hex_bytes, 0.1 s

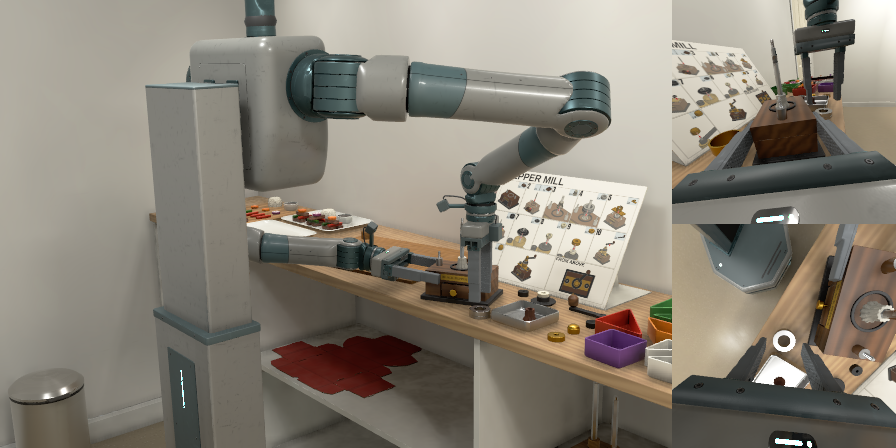R 304 550 1700, 0 100 0, 47 0 88, 65. L 243 549 1862, 87 8 -48, -48 0 -88, 100. Base. Camera 607, -1 22 98, 100 3 0

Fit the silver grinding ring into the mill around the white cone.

8038098398058057FF89A8008008008008008004C2800800800
